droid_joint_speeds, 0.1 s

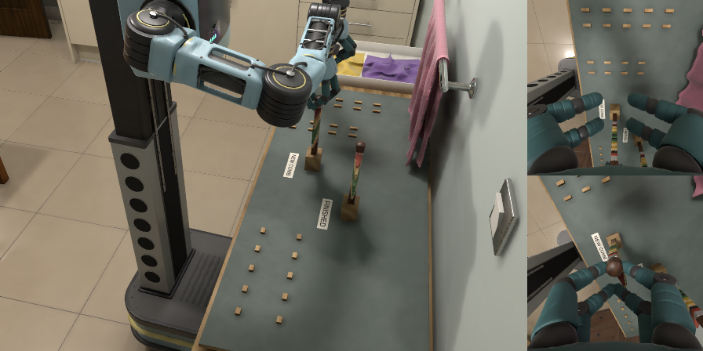R joints 77 9 -85 102 77 -95 109, 357 57 240, 0 0 -100, 96 -28 0, 13, tips 18 -15 129, 19 14 130, -19 3 130, -19 -6 130. L joints 68 75 -74 133 -98 90 61, 353 254 247, 0 0 -100, 100 6 0, 26, tips 19 21 109, 19 -21 109, -19 -21 109, -19 21 109. Torso joints 795. Base. Camera 527 -1064 976, -20 73 -66, 96 27 2

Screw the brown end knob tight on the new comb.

[0.00, 0.00, 0.00, 0.00, 0.00, 0.00, 0.00, 1.00, 0.000, 0.000, 0.000, 0.000, 0.000, 0.000, 0.000, 0.000, 0.000, 0.000, 0.000, 0.000, 0.00, 0.00, 0.00, 0.00, 0.00, 0.00, 0.00, 0.76, 0.000, 0.000, 0.000, 0.000, 0.000, 0.000, 0.000, 0.000, 0.000, 0.000, 0.000, 0.000, 0.000, 0.000, 0.000, 0.00]
